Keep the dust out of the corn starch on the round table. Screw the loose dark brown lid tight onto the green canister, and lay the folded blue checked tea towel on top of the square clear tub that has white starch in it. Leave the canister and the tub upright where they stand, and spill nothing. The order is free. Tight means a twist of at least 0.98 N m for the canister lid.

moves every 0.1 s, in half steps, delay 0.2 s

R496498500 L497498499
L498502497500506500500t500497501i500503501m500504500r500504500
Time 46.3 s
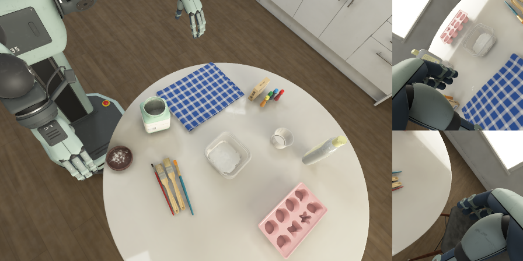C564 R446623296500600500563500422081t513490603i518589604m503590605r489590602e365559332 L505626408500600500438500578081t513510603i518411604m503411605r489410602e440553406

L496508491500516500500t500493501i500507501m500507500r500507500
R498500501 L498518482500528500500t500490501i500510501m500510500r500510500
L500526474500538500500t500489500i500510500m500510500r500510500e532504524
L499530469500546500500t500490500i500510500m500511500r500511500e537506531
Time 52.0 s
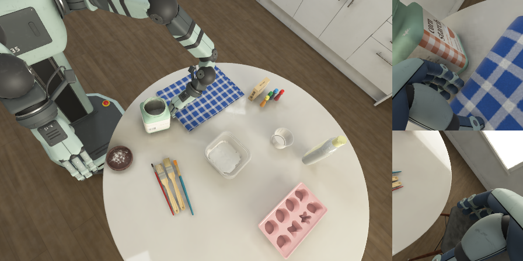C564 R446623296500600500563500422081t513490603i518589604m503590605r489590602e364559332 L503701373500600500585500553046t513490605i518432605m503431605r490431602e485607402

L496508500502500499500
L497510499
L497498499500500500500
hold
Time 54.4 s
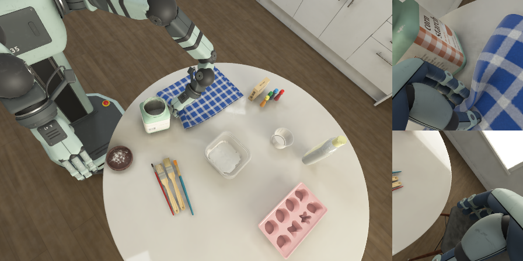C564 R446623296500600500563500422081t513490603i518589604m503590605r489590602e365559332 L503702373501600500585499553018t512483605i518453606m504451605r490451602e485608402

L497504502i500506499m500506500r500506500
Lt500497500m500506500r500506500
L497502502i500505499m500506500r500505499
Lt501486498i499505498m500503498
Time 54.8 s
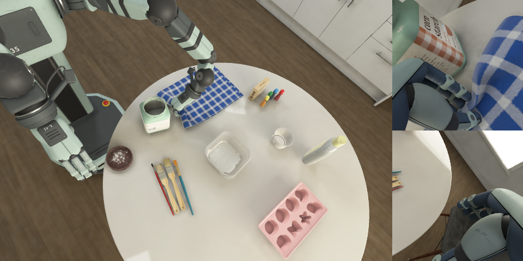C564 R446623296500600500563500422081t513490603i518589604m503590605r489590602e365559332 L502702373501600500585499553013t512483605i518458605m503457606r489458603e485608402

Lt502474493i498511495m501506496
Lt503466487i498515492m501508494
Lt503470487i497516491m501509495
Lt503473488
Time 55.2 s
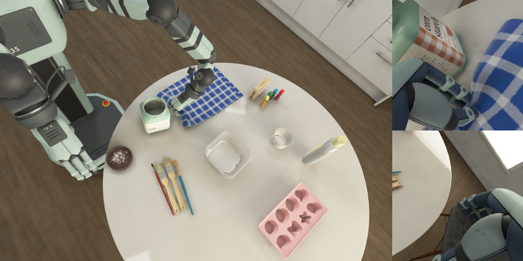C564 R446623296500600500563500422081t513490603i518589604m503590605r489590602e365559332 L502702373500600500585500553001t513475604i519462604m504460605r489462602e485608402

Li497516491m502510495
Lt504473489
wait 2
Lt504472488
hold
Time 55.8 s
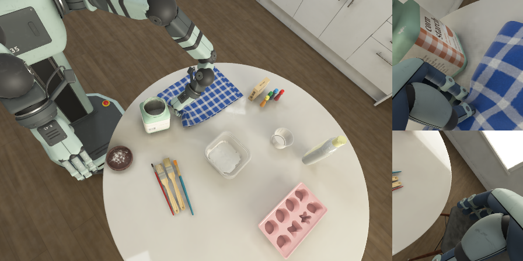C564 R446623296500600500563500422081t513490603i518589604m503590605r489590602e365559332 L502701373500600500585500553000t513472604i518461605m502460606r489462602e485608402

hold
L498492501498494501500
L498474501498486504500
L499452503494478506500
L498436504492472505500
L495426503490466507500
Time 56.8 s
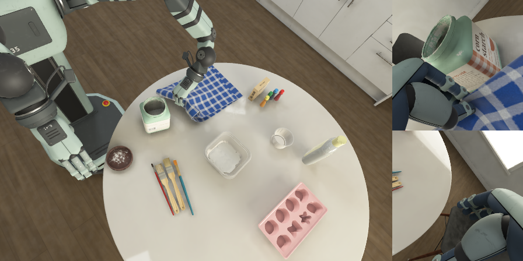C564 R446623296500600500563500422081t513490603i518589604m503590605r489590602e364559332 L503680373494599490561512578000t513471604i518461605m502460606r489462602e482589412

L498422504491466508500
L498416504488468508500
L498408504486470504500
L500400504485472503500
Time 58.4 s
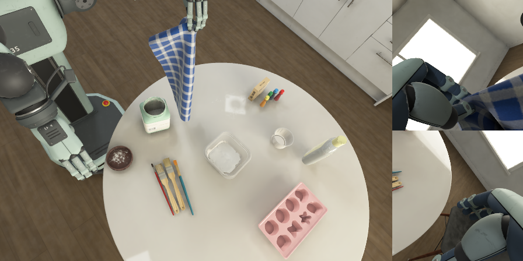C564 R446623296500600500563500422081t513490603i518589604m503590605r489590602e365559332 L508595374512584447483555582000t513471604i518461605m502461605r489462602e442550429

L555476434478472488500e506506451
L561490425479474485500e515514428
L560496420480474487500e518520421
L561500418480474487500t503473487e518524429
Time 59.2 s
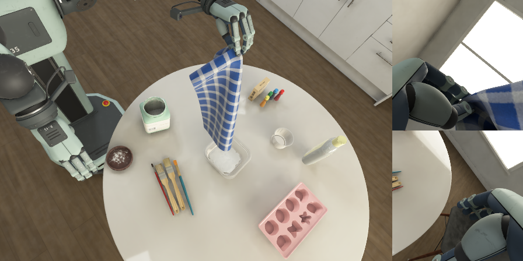C564 R446623296500600500563500422081t513490603i518589604m503590605r489590602e365559332 L535587342547560435467580550000t513471604i518461605m502462605r489462602e446556404

L563516421481476489500
L564528425487484492500
L565540432
L567550438
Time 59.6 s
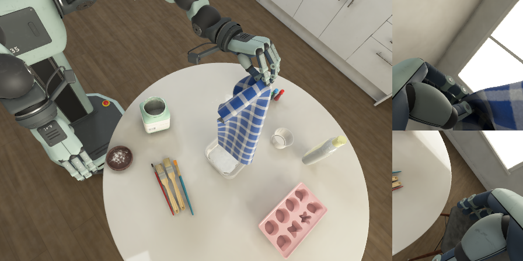C564 R446623295500600500563500422081t513490603i518589604m503590605r489590602e365559333 L549591324561548437467588534000t513471604i518460605m502462605r489462602e454567392

L563554443
L552548452
L543540460
L538532466
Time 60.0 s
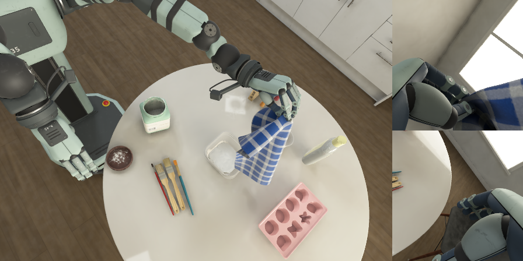C564 R446623296500600500563500422081t513490603i518589604m503590605r489590602e364559333 L563602310561547437467588534000t513471604i518460605m502462605r489462602e467587386

L530522480499498498500
L515512493
L498504497e516576506
hold
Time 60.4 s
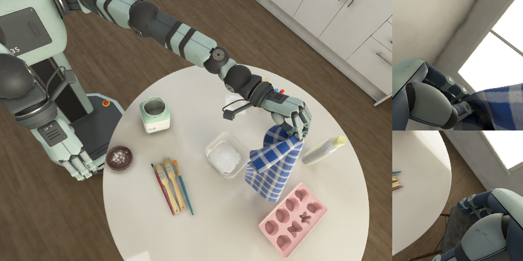C564 R446623296500600500563500422081t513490603i518589604m503590605r489590602e364559333 L570608304562547437466588533000t513471604i518460605m502462605r489462602e477610386

L484494498
hold
hold
hold
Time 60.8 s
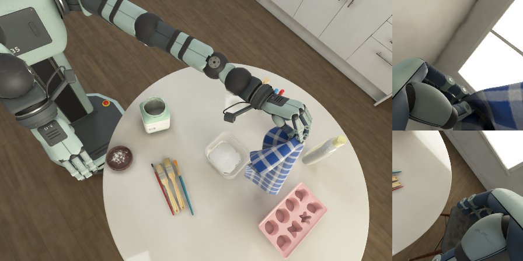C564 R446623296500600500563500422081t513490603i518589604m503590605r489590602e364559333 L570608303562547437467588533000t513471604i518460605m502462605r489462602e478614387

hold
hold
hold
hold
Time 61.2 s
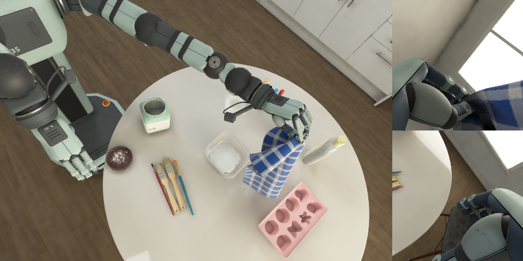C564 R446623296500600500563501422081t513490603i518589604m503590605r489590602e364559333 L570608304562547437467588533000t513471604i518460605m502462605r489462602e478614387

hold
hold
hold
hold
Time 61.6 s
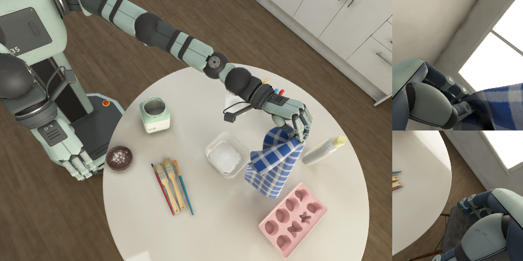C564 R446623296500600500563500422081t513490603i518589604m503590605r489590602e364559333 L570608304562547437467588533000t513471604i518460605m502462605r489462602e478614387

hold
hold
hold
hold
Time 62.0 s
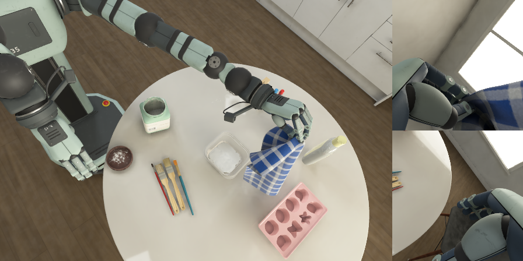C564 R446623296500600500563500422081t513490603i518589604m503590605r489590602e364559333 L570608304562547437467588533000t513471604i518460605m502462605r489462602e478614387

hold
hold
hold
hold
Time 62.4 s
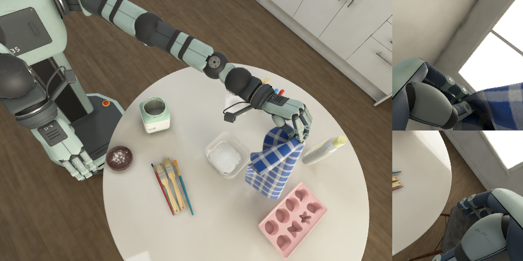C564 R446623296500600500563500422081t513490603i518589604m503590605r489590602e364559333 L570608304562547437467588533000t513471604i518460605m502462605r489462602e478614387

hold
hold
hold
hold
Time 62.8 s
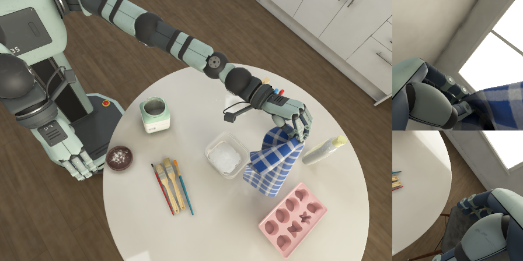C564 R446623296500600500563500422081t513490603i518589604m503590605r489590602e364559333 L570608304562547437467588533000t513471604i518460605m502462605r489462602e478614387

hold
hold
hold
hold
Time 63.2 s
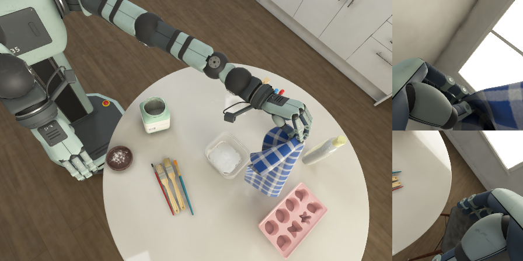C564 R446623296500600500563500422081t513490603i518589604m503590605r489590602e364559333 L570608304562547437467588533000t513471604i518460605m502462605r489462602e478614387

hold
hold
hold
hold
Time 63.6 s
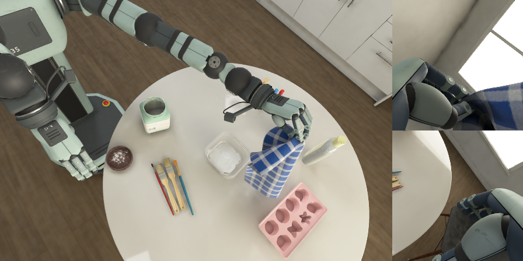C564 R446623296500600500563500422081t513490603i518589604m503590605r489590602e364559333 L570608304562547437467588533000t513471604i518460605m502462605r489462602e478614387

hold
hold
hold
hold
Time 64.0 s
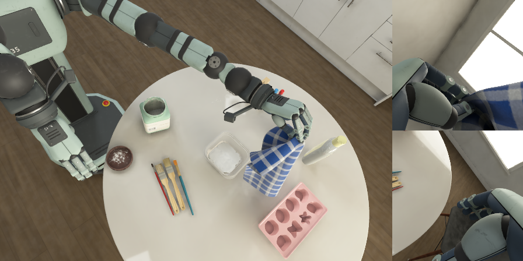C564 R446623296500600500563500422081t513490603i518589604m503590605r489590602e364559333 L570608304562547437467588533000t513471604i518460605m502462605r489462602e478614387

hold
hold
hold
hold
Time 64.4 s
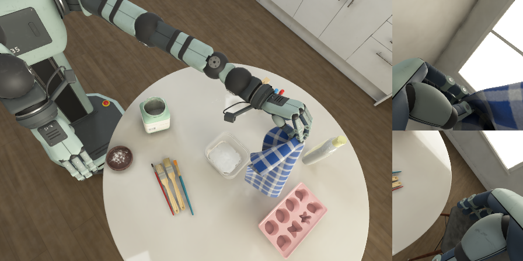C564 R446623296500600500563500422081t513490603i518589604m503590605r489590602e364559333 L570608304562547437467588533000t513471604i518460605m502462605r489462602e478614387

hold
hold
hold
hold
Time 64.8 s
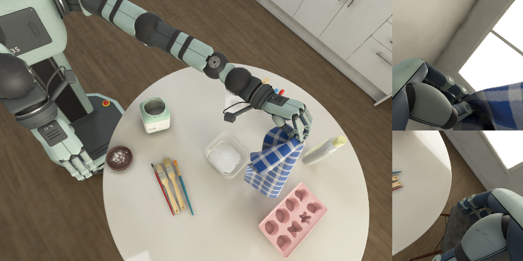C564 R446623296500600500563500422081t513490603i518589604m503590605r489590602e364559333 L570608304562547437467588533000t513471604i518460605m502462605r489462602e478614387

hold
hold
L491518504501500502500e485474484
L491542504
L485560503504500502500
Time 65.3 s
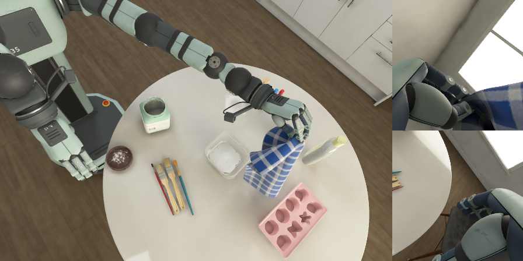C564 R446623296500600500563500422081t513490603i518589604m503590605r489590602e364559333 L570608304562547437467588533000t513471604i518460605m502462605r489462602e478614387

L489580505505500504500
L488584508505500504500
L483584514505500504500
L470560524506500506500
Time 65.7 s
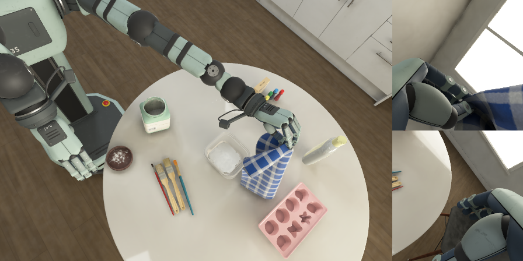C564 R446623296500600500563500422081t513490603i518589604m503590605r489590602e364559333 L569624304561550439464586536000t513470604i518460605m502462605r489462602e474612382

L458536534510500508500
L452522540511500510500
L442524554513500513500
L431524566514500515500
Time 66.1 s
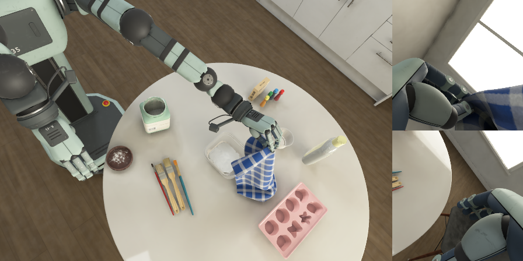C564 R446623296499600500563501422081t513490603i518589604m503590605r489590602e364559333 L563637310558557442460582540000t513470603i518460605m502462605r489462602e467601378

L425530572516500518500
L425540572520500520500
L432550568521500522500
L438562562521500522500
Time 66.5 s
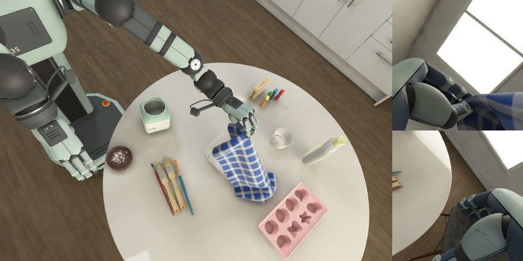C564 R446623296500600500563501422081t513490603i518589604m503590605r489590602e364559333 L548643324551569449451572549000t513470603i518460605m502462605r489462602e456587376

L443574556521500522500
L451582549521500522500
L458590539522500524500
L466594532524500525500
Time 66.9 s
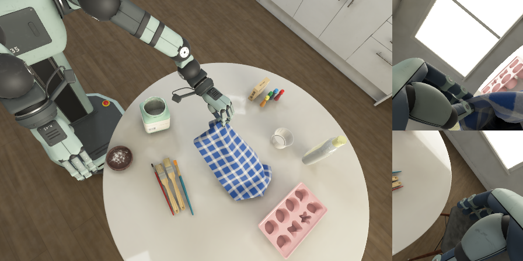C564 R446623296500600500563501422081t513490603i518589604m503590605r489590602e365559333 L537656336541581459442558558000t513470603i518460605m502462605r489462602e453585374

L473590525522500524500
L480580517520500520500e514542489
L488562510514500515500
L493544504510500508500
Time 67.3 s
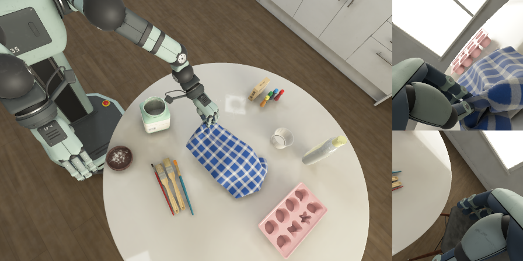C564 R446623296500600500563500422081t513490603i518589604m503590605r489590602e365559333 L528679345524594476433534566000t513470603i518460605m502462605r489462602e455593372

L497524502
hold
L498500501
hold
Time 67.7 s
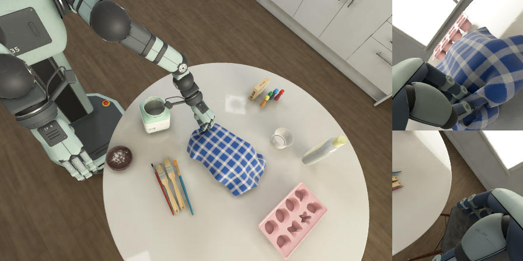C564 R446623296500600500563500422081t513490603i518589604m503590605r489590602e364559333 L527687346519596482432526568000t513470603i518460605m502462605r489462602e457597371

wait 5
L498498501
L500490500
L503476498495502496500
L508458495492502491500
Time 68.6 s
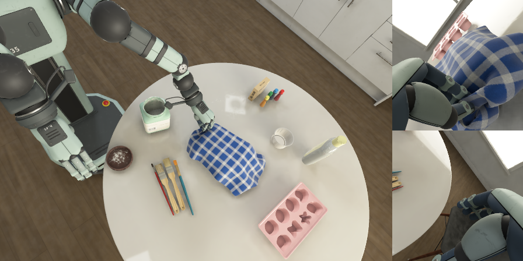C564 R446623296500600500563500422081t513490603i518589604m503590605r489590602e365559333 L527687346519596482432526568000t513470603i518460605m502462605r489462602e457597371

L515438493488500489500
L521428491487500487500
L529430498487502487500
L539446508488506489500
